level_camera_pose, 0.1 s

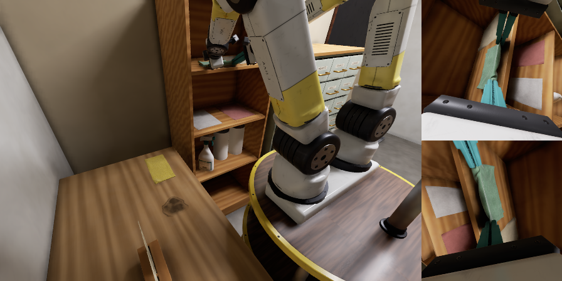R 125 165 1024, -51 50 70, -25 -87 43, 3. L 8 155 932, -7 43 90, 24 88 -40, 2. Camera 1363, 1 53 85, 100 -1 0
R531541506449550570475413543003 L502539483493543590524588460002

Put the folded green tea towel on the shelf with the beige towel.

R531541506449550570475413543000 L502539483493543590524588460003
